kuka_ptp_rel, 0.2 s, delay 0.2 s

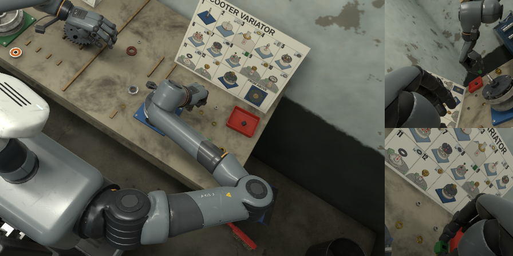R joints 61 64 -77 128 32 -91 91, 533 -160 130, 2 -23 -97, 98 -20 6, 2, tips 17 32 123, 24 58 125, 6 44 64, -13 42 57. L joints 23 82 -26 111 145 -45 -70, 519 190 186, 16 -51 -84, -25 81 -54, 31, tips 17 -23 123, 26 -70 124, 6 -71 125, -15 -71 121. Torso joints 663. Base. Camera 23 -277 1106, 41 7 -91, 52 -84 17

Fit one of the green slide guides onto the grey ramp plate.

R: PTP_REL {A1 1.88, A2 -5.99, A3 1.02, A4 -3.90, A5 3.04, A6 -6.67, A7 4.32}
R: GRIP(0.0)
L: GRIP(30.7)
